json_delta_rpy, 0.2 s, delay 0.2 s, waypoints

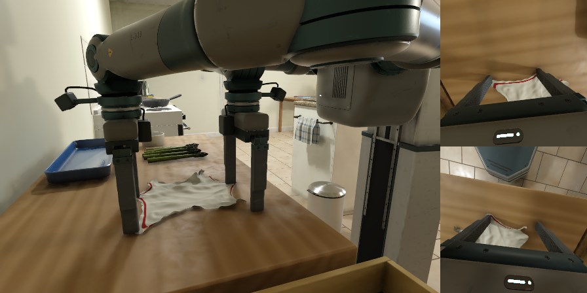R 443 242 13, 0 -1 -100, -21 98 -1, 128. L 658 287 13, 0 0 -100, 18 -98 0, 126. Base. Camera 539 742 235, -10 -96 -24, -99 11 -2

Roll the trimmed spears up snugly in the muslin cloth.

{"right": {"position": {"x": 0.1, "y": 1.4, "z": 9.5}, "rotation": {"roll": 0.3, "pitch": 0.3, "yaw": 0.2}}, "left": {"position": {"x": 1.4, "y": 1.1, "z": 7.8}, "rotation": {"roll": 0.1, "pitch": -0.3, "yaw": -0.7}}}
